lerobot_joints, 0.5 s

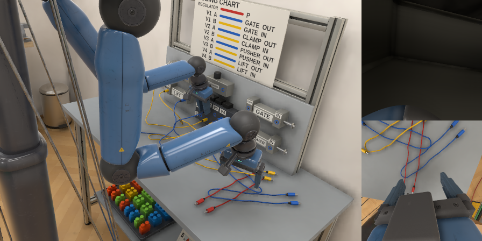R joints 27 -9 124 15 -100 -43, 401 -319 130, 32 12 -94, 35 -94 0, 94. L joints -15 24 79 -5 -83 15, 639 89 114, 34 0 -94, 0 -100 0, 25. Torso joints 763. Base. Camera -240 -741 702, 59 65 -48, 77 -64 8
{"right_j1.pos": 27.5, "right_j2.pos": -9.5, "right_j3.pos": 123.6, "right_j4.pos": 15.0, "right_j5.pos": -100.2, "right_j6.pos": -43.3, "right_grip.pos": 100, "left_j1.pos": -14.7, "left_j2.pos": 24.0, "left_j3.pos": 78.7, "left_j4.pos": -4.9, "left_j5.pos": -83.3, "left_j6.pos": 14.7, "left_grip.pos": 27, "t1.pos": 763.2, "forward.pos": 0.0, "left.pos": 0.0, "turn_left.pos": 0.0}

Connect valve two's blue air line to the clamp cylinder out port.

{"right_j1.pos": 27.5, "right_j2.pos": -9.5, "right_j3.pos": 123.6, "right_j4.pos": 15.0, "right_j5.pos": -100.2, "right_j6.pos": -43.3, "right_grip.pos": 100, "left_j1.pos": -16.2, "left_j2.pos": 18.2, "left_j3.pos": 94.8, "left_j4.pos": -9.3, "left_j5.pos": -95.3, "left_j6.pos": 27.8, "left_grip.pos": 31, "t1.pos": 763.1, "forward.pos": 0.1, "left.pos": 0.0, "turn_left.pos": 0.0}
